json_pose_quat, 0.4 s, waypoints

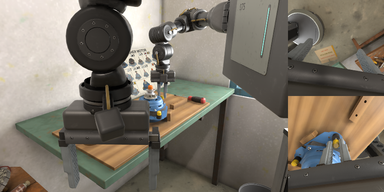R 321 -450 98, 0 0 -100, -100 -10 0, 17. L 419 272 205, 0 0 -100, 100 1 0, 110. Base. Camera 357 541 430, 5 -95 -32, -100 -5 -1
{"right": {"position": [0.321, -0.450, 0.098], "rotation": [0.001, -0.740, 0.672, -0.002], "gripper": 0.017}, "left": {"position": [0.419, 0.272, 0.205], "rotation": [0.001, 0.705, 0.709, -0.001], "gripper": 0.110}, "base": [0.000, 0.000, 0.000]}

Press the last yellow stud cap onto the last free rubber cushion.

{"right": {"position": [0.321, -0.453, 0.085], "gripper": 0.000}, "left": {"position": [0.420, 0.271, 0.205], "rotation": [0.003, 0.705, 0.709, -0.001]}, "base": [0.000, 0.000, 0.001]}
